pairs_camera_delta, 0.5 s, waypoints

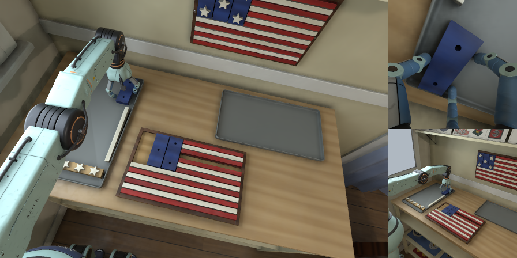R -298 -173 946, -11 46 88, -98 -22 0, 80, tips 0 -48 147, 42 24 146, -42 24 146. Base. Camera 1647, 10 -46 -88

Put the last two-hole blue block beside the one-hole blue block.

position x=+0 y=+0 z=-1 grip=-21 thumb thumb_x=+0 thumb_y=+13 thumb_z=-1 index index_x=-12 index_y=-7 index_z=-1 middle middle_x=+12 middle_y=-7 middle_z=-1 | base forward=+0 left=+0 turn_left=+0.0
